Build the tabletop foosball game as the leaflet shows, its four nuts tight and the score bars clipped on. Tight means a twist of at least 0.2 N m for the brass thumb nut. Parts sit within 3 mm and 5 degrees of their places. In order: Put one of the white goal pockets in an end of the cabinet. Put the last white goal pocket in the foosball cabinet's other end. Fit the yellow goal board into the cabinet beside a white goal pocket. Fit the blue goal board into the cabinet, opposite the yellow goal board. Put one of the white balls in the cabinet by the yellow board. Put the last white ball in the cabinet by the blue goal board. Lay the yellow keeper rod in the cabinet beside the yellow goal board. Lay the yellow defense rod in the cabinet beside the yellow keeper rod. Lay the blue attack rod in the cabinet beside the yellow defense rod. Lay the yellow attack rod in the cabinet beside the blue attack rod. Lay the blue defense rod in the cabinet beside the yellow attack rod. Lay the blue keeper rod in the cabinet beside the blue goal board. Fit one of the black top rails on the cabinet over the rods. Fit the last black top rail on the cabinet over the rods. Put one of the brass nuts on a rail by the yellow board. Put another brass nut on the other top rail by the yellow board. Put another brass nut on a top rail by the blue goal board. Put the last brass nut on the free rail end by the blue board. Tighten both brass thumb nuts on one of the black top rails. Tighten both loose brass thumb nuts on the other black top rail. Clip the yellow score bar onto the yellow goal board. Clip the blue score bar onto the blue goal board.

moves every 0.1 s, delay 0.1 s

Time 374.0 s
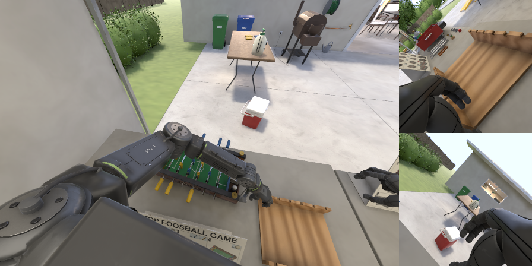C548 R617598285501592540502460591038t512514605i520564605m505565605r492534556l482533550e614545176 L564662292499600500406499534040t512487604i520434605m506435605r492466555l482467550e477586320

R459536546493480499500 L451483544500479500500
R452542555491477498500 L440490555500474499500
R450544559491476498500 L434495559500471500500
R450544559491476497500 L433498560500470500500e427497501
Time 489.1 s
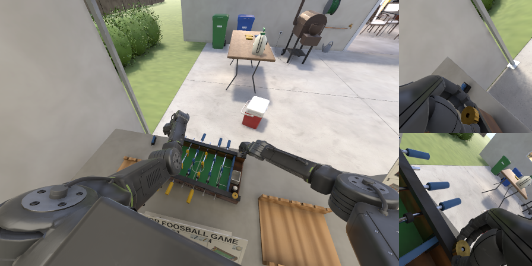C548 R561663354500600499499501600018t513523604i521552605m505554605r492536547l482535543e592585271 L455663392500600500593500462021t513479604i520445606m505446606r492467555l482468550e470605308

L501499498500510500500t501483496i499504498m500507497r500500497l501500498
L500499498500525500500t501488497m500506498
L499498498500537500500l501500498
L499498498501534500500r500500498l500500498
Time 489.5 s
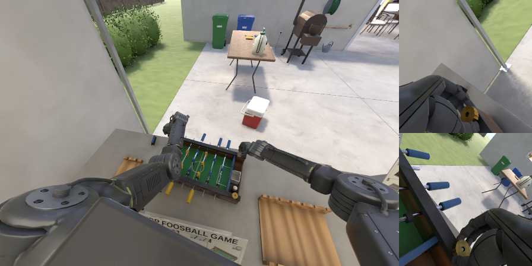C548 R560663354500600499499501600018t513523604i521552605m505554605r492536547l482535543e592585271 L455663392500600500585500448018t513476604i520444605m505446605r492467553l483467548e469608305

L499498499501521500500t500488497i499506499m500507498r500500498l500500498
L500498499t500487496i499507498m500507497r500500498l500500498
Lr500500498l500500498
Lt499486496r500500498
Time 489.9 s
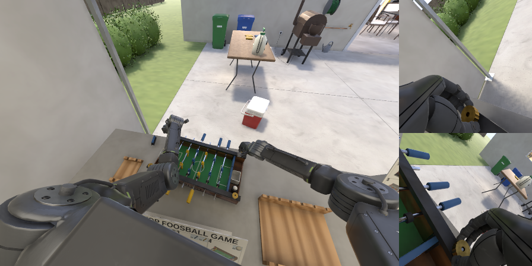C548 R561663355500600500499500600018t513523604i521552605m505554605r492536547l482535543e592585271 L455663392500600500570500429018t514476604i520444605m505447605r492467551l482467546e468614299

Lr499499498l500499498
L500498499500499500500t500493498i499503499m500503499r500500499l500500499
L500498499500497500500t501500500i500500501m500501500r500500501l500500501
L500498499500492500500t501501500i500499500m500499500
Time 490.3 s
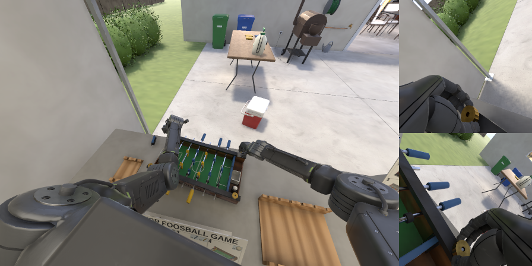C548 R560663354500600499499501600018t513523604i521552605m505554605r492536547l482535543e592585271 L455663392500600500570500429019t513477604i520444605m505446605r492466549l482467544e467614299

L500498499500484500500t500501500i500498500m500498500
L501498499500474500500t500501500i500497500m500498500
L501499499500463500500t500502500i500497500m500497500
L501499499500463501500t500508500i500492500m500491500r500500502l500500501
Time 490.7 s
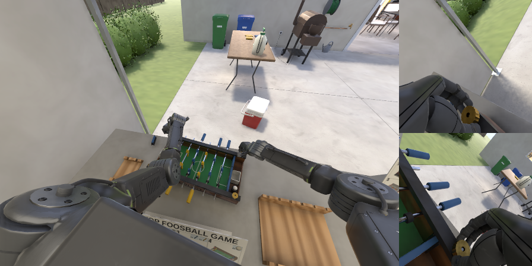C548 R561663355500600500499500600018t513523604i521552605m505554605r492536547l482535543e592585271 L455663393501600500583499444024t513479605i520442605m505444606r492467550l482467545e469611302

L500499498500474501500i500494500r500500503
Li500496500r500500503l500500501
Lt500502500r500499503l500500501
Lr500500502l500500501
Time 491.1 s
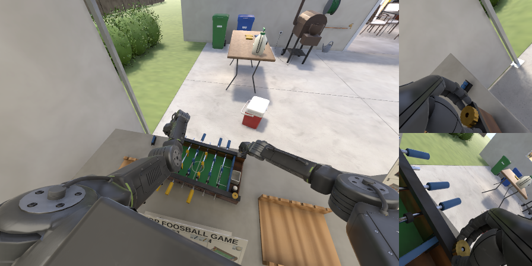C548 R560663354500600499499501600018t513523604i521552605m505554605r492536547l482535543e592585271 L455663392500600500595500469038t513486605i520436605m505436606r492467553l482467547e470603310

Ll500500501
Lt500495500i500503500m501504500r499500501l500500503
L501498498500501500500t500494500i500505500m501506500
L501498498500503500500t500494500i500505500r500500501
L501498498500504500500t500495500i500505500m500506500
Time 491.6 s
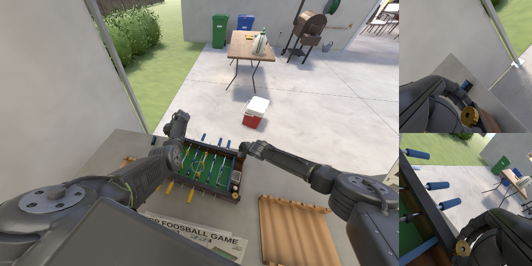C548 R560663354500600500499500600018t513523604i521552605m505554605r492536547l482535543e592585271 L455663392500600500595500469032t513483605i520438605m506439606r491466555l482467549e470603310

L500498498500504500500t500495500i500505500m500506500
L500498498500504500500t499495500i500505500m500506500
L500498498500504500500t499495500i500505500
L500499498500504500500t499500499i500505500m500501499
